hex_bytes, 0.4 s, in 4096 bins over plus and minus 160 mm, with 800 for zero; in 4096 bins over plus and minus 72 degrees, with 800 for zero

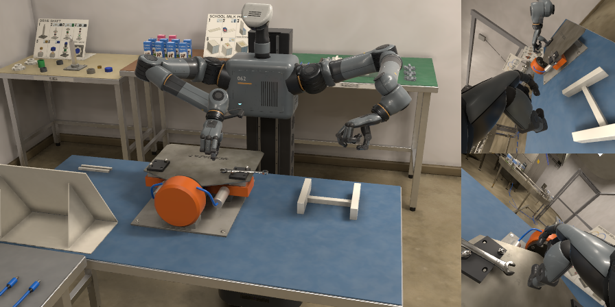R -86 813 1748, -9 97 -23, -21 -25 -95, 26, tips 17 19 108, 27 78 111, 6 44 75, -13 40 67. L 380 757 1670, -24 92 -30, 97 24 -2, 16, tips 17 -23 108, 26 -69 109, 6 -44 75, -13 -40 67. Base. Camera 990, -1 41 91, 100 3 0

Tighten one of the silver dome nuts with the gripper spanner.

A0D73580F8DE7F88B4D538008008007F97A07FE800800800800800800800800800800800800D53800800800800800800800800800800800800800800800
